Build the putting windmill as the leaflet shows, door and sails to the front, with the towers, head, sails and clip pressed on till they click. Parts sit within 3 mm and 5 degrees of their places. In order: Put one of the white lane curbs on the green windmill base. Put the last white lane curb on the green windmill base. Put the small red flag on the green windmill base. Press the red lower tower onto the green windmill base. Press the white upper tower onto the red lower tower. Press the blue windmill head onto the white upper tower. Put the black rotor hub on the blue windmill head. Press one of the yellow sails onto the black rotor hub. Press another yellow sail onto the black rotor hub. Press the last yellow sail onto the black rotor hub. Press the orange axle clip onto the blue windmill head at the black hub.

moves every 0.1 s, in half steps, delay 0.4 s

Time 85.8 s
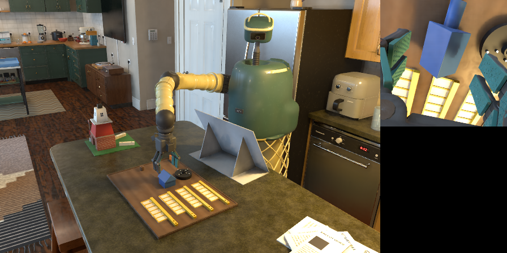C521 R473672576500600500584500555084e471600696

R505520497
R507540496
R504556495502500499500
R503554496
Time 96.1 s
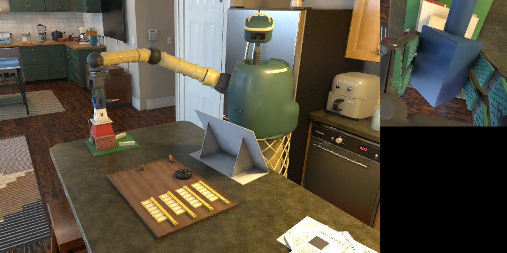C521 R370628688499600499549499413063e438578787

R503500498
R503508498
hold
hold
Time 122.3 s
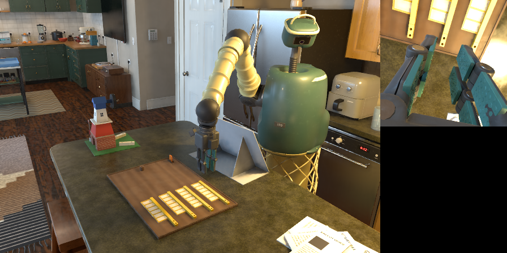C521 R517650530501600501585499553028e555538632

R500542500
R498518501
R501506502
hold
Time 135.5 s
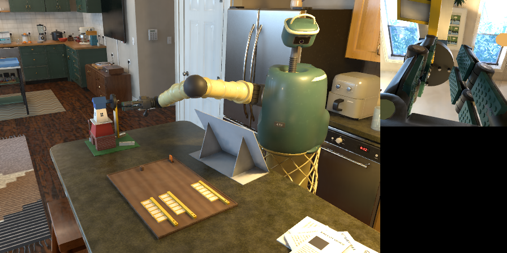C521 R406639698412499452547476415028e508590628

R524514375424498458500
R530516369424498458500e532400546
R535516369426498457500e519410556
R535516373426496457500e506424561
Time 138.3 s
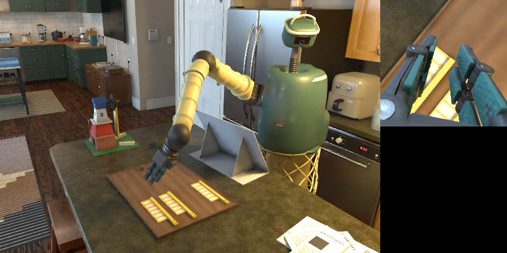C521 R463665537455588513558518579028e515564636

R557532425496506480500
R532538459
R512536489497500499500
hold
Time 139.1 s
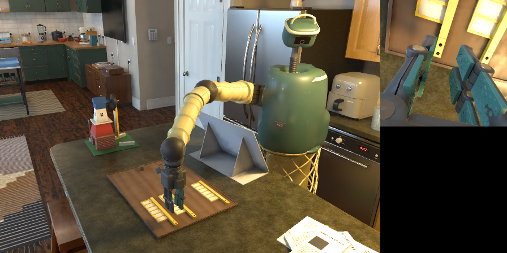C521 R486675506501600500584499554028e518595619

R495530498
R495550496
R498560497501498502500
R499554498
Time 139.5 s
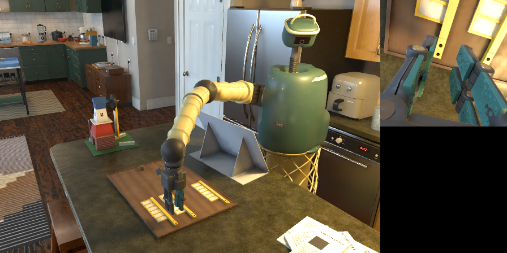C521 R486676505501600500584499555028e518595619

R500536500
R500518500
hold
hold
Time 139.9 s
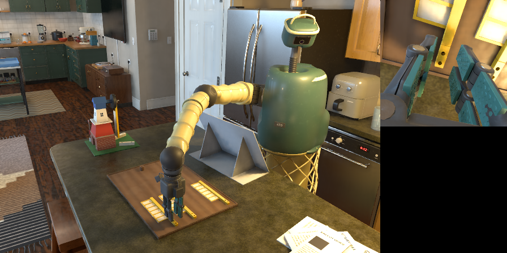C521 R485685505501600500583499555028e518601617

hold
hold
R500500500500500500472
hold
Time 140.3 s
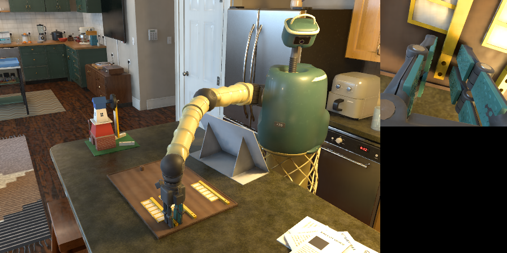C521 R485691505500600500583500555028e518604616

hold
hold
hold
hold
R500490500
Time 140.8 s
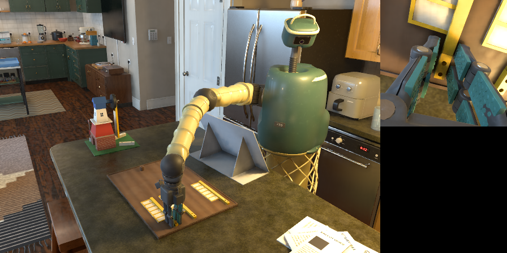C521 R485691505500600500583500555012e518604616

R500476500
R500464500
R500464500
R500472500
R499486498
hold
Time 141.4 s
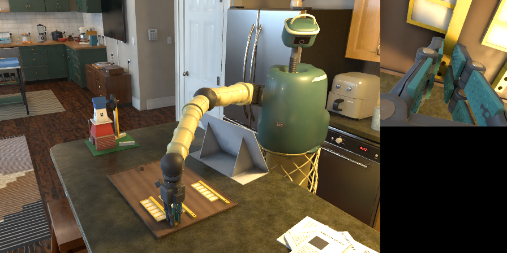C521 R484688505500600500583500555012e518603617

hold
hold
R498478508
R490460519501502502500e493460516
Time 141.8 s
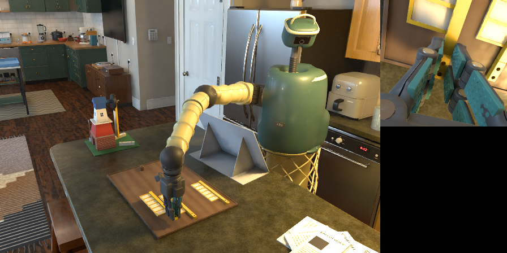C521 R484683505500600500583500555012e518601617

R469458547501504511500e477430538
R449468577504506520500e468410557
R434470596507506537500e479390562
R430468605512508551500e509386550
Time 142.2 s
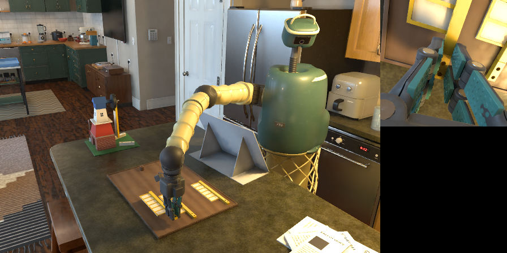C521 R484682505500600500583500555012e518599618

R436468607516502558500e534392532
R439464605520496560500e551404517
R437464606523490558500e559414511
R435464609524484555500e562420509
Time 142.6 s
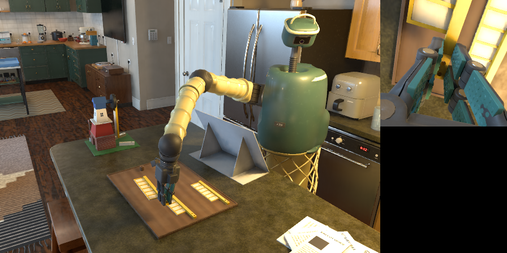C521 R474674519485599502584512552012e512581628

R436462611522478552500e562422513
R440460611518474549500e565428514
R443460607514470545500e566436511
R444464602510466543500
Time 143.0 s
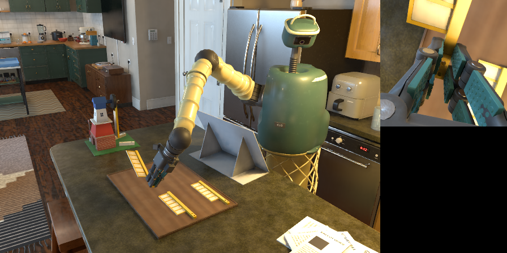C521 R460668542446583512572539557012e521559635

R451470589507466537500e574462489
R460474577503470530500e577478473
R468474570499474528500e550488483
R468476570497474527500e501488513
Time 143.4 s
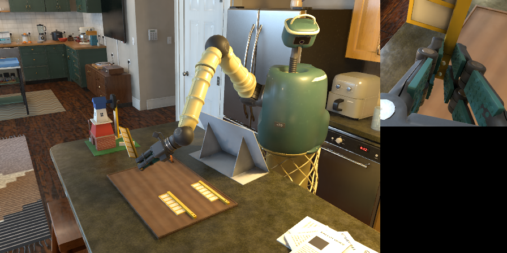C521 R446660566418557507543552574012e534543638

R466480571494472526500e454486544
R465482570491470525500e427488561
R464478575488468527500
R460468589484466534500
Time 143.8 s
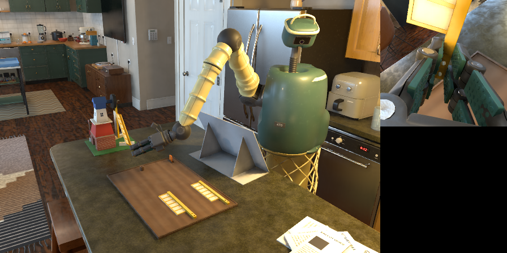C521 R436653586407534486508557582012e545536638

R460466605488468532500
R459470616498478526500
R462470622510490522500
R469464620517496518500e489486538
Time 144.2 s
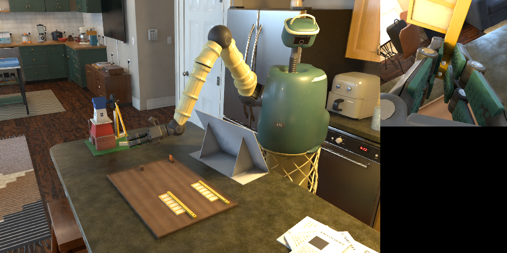C521 R429649600407517467484561578012e533534649

R472464623522500515500
R473464625524502514500
R475466624522502515500
R476466625522502515500
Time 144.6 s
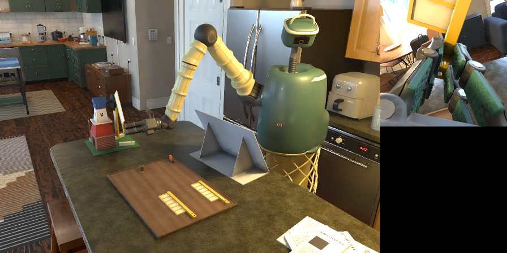C521 R420643624413500451460557572012e519533664

R479464626524502514500e497490524
R480466628523502512500e494494522
R480470625521502513500
R478472622518502513500
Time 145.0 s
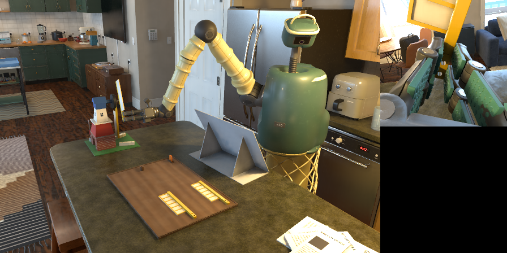C521 R414635654413499451454537580012e519529674

R477470623515502510500
R480468625511502508500
R475474603507502505500
R461484558504502503500
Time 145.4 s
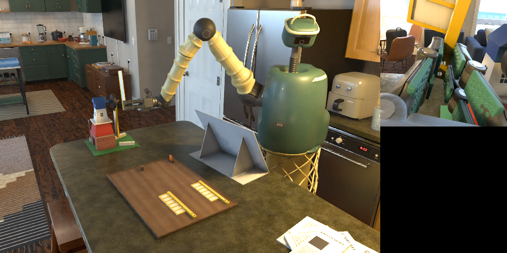C521 R410629678413499451452521585012e518528678

R456492515
R467498493
R481498490
R491494491501500502500
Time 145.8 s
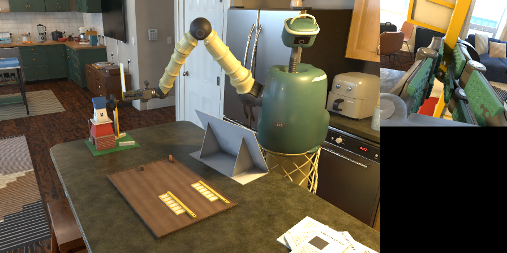C521 R405623704413499451451510587012e513528687

hold
R500498496
hold
hold
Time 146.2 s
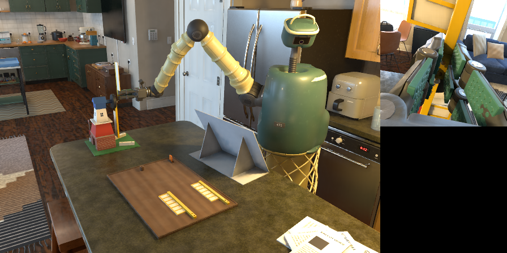C521 R397622705412498452452509587012e510530689

hold
hold
R499500498
R495500496498500501500
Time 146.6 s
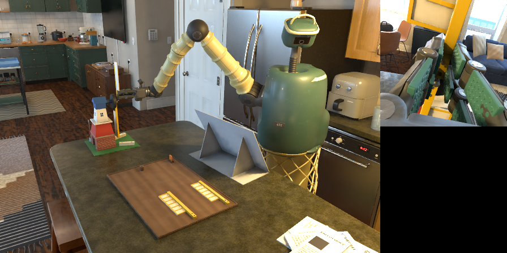C521 R397622704413498451451509587012e510530689

R495500496
hold
hold
R502496499
hold
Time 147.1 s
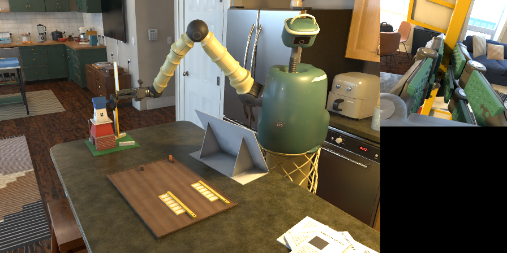C521 R396622704413498451451509587012e510530689

hold
R496500497
R491498496
R491498496
R496498497
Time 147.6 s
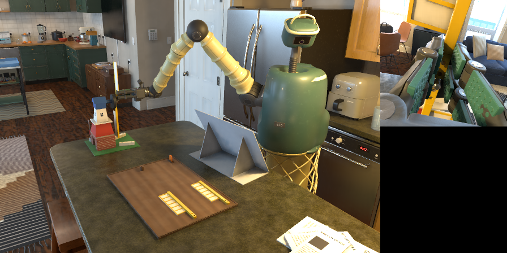C521 R396622704413498451451509587012e509530689

R500498500
hold
hold
R502498499
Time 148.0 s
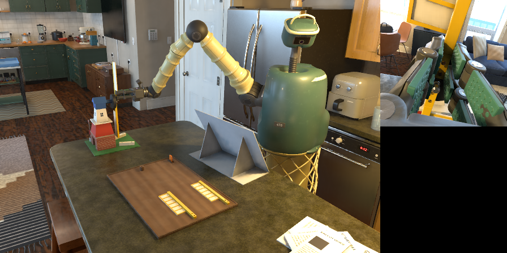C521 R394622703413497451451509587012e509531689

hold
hold
R499498498
R496498497
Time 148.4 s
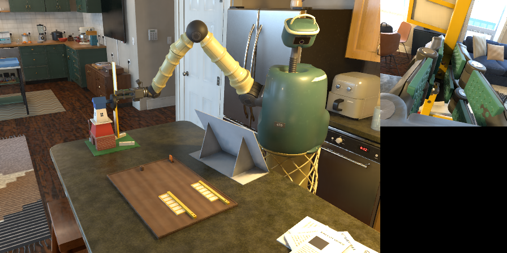C521 R394622703413497451451509587012e509531689

R494498497
R493498495e499506489
Re499506489
hold
R502500499
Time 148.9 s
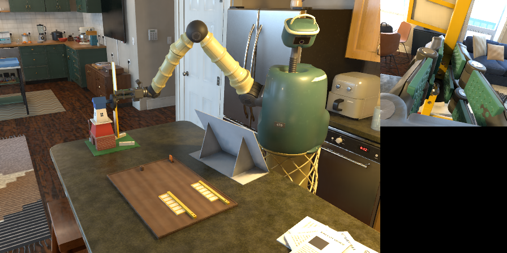C521 R393622703413498451451509587012e509531688

R505500502
R508500502
R505498502
hold
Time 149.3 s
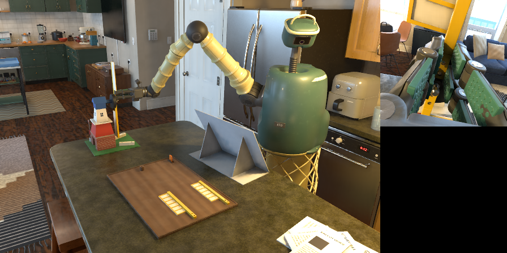C521 R393622703413498451451509587012e509532687

hold
R503498494517502511500
R507498487535502522500
R507500480548502528500
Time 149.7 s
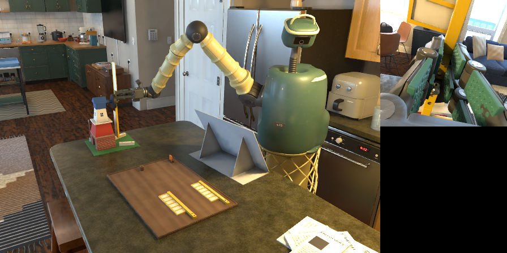C521 R393622703413497451451509587012e509531687

R507502480557502532500
R508506482563502536500
R510508481565502539500
R511512483568502540500
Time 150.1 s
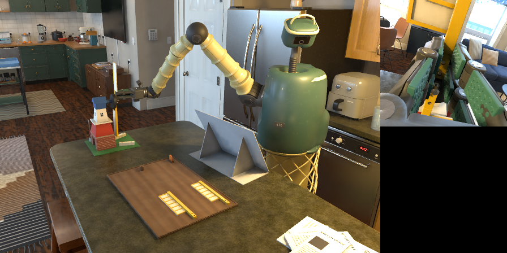C521 R394622702413497452452494587012e509534681

R511514483568502540500
R507516484564502537500e500602406
R507516487559502536500
R504514491550502532500
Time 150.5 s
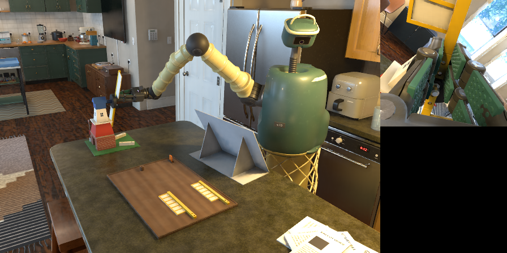C521 R396623698413497451461445574012e509547659

R502512495540502526500
R501506497524500514500
hold
hold
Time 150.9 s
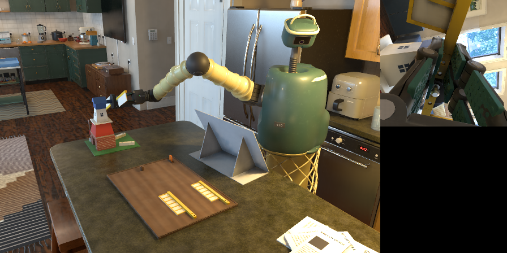C521 R397626694413497451482409537012e509568639

hold
R502498499498500501515
hold
hold
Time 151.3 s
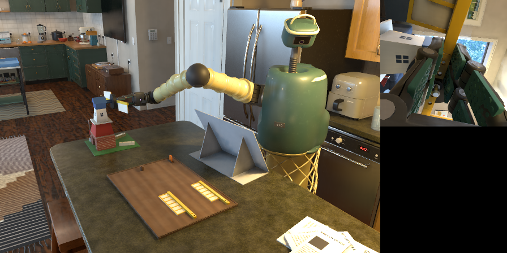C521 R398628694413497451494402518012e509578633

R500498500
R506498503
R515498506
R534500511
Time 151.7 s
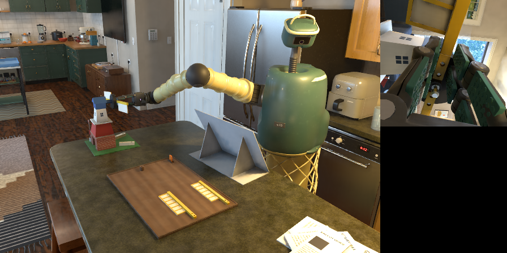C521 R398628693413496451494402518026e509578633

R556500515499500498500
R574504493497500495500
R582508450493498488500
R586510411485500476500
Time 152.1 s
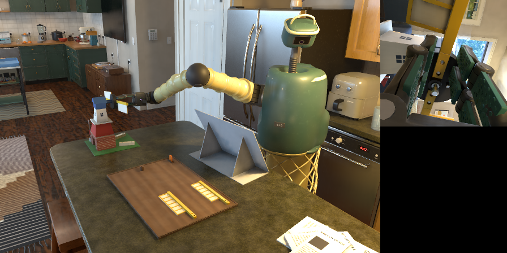C521 R399628694413496451494402519028e509577633

R585510393478500464500
R582512393472502454500e635420464
R581516398469506444500e641410479
R580518396467510441500e646404495
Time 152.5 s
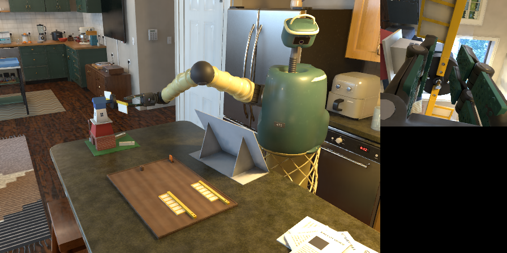C521 R413630692413499451490403521028e517574628

R581516391467514441500
R573514397471516448500
R557512418477516455500e592408554
R544512432480514461500e551390591
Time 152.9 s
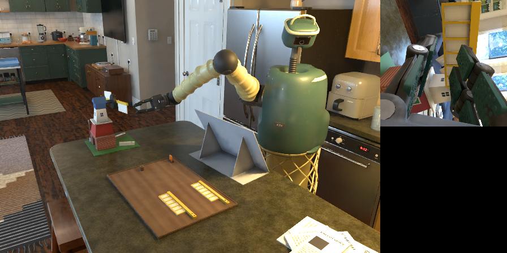C521 R430633670414517452461417541028e545557621

R541512434481514462500e532392608
R550514424480516461500e529406605
R556514416478520457500e525424594
R559514405478526453500e511432594
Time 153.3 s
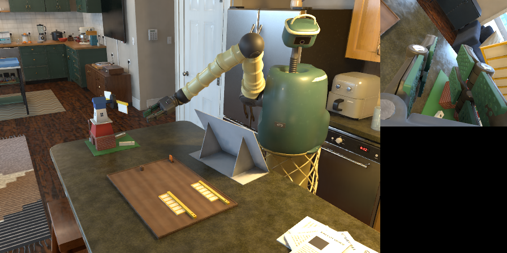C521 R445636649419538456442447562028e571539626

R561520395476532449500e493442591
R560522389476536449500e478460572
R558524386478538448500e465476549
R555526380481542449500
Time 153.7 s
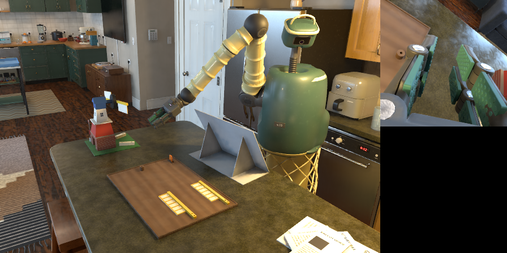C521 R455640633426553459440476576028e578520645

R551528378483544450500
R552534380484546451500
R554536383488548454500
R549536382492550456500e474544441
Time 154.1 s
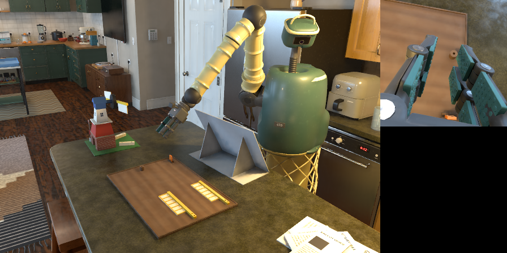C521 R468645610439572467460509591028e577512658

R540532379493554458500e472554433
R535534382496556459500
R536538384499556462500
R536540384501556465500
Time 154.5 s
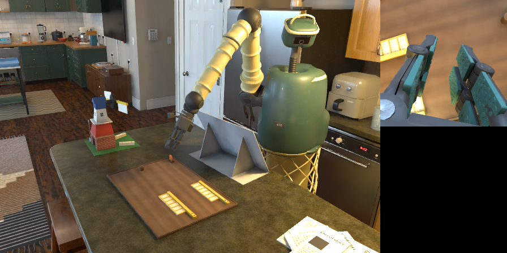C521 R480651584457587476501526596028e571516652

R537540381505556468500
R539538380507550471500
R540538382508544477500
R535538387505532484500
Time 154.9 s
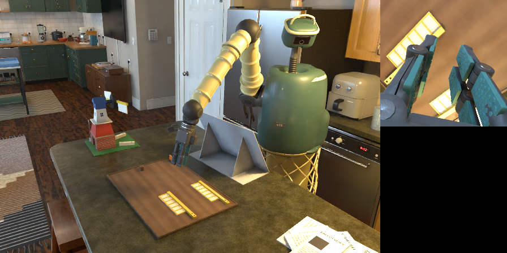C521 R489658559478597488547521586028e568530636

R529536395502518492500
R517538427501508497500
R506542465
R499532489
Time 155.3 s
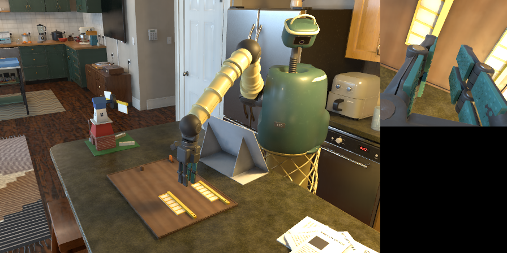C521 R498666533496600499578504562028e566551617

hold
hold
hold
hold
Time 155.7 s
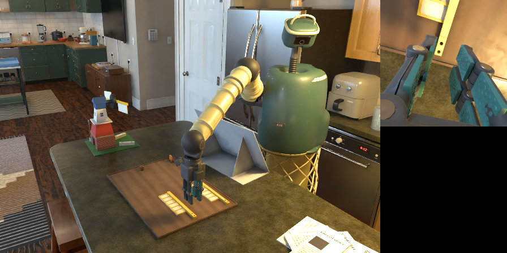C521 R503674517501600501584499555028e563567608

hold
R498500501
R497502502
hold
